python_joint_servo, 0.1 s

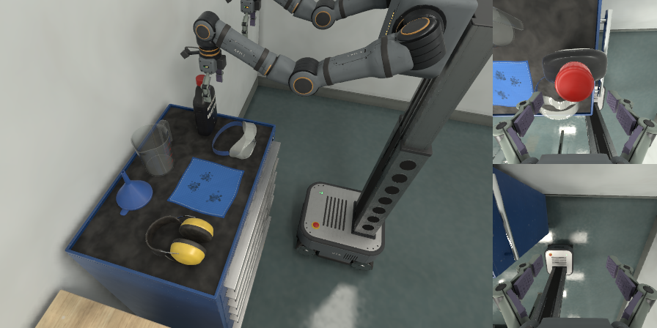R joints 56 0 60 0 -116 0, 641 -217 1141, 0 0 -100, 0 -100 0, 106. L joints 56 0 60 0 -116 0, 641 217 1140, 0 0 -100, 0 -100 0, 106. Torso joints 878. Camera 284 1013 1789, 18 -61 -77, -96 -29 0
right.servo_j([0.973, 0.000, 1.050, 0.000, -2.020, 0.001])
right.gripper.move(0.106)
left.servo_j([0.972, 0.000, 1.049, -0.001, -2.018, 0.000])
left.gripper.move(0.106)
torso.move(0.878)

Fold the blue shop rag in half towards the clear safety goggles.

right.servo_j([0.972, -0.001, 1.052, 0.000, -2.022, 0.001])
left.servo_j([0.971, 0.001, 1.051, 0.000, -2.019, -0.001])
